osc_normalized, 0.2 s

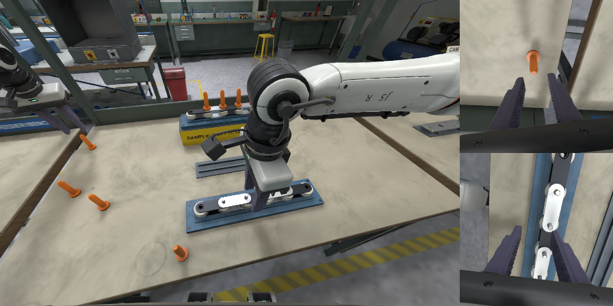R 332 -56 110, 1 -1 -100, 98 21 0, 48. L 609 580 101, 23 11 -97, -43 90 0, 38. Base. Camera 150 0 451, 69 0 -72, 0 -100 0

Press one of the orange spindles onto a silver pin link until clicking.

[-0.135, 0.233, -0.004, 0.000, 0.000, 0.000, 0.36, 0.000, 0.000, 0.000, 0.000, 0.000, 0.000, 0.40, 0.000, 0.000, 0.000]
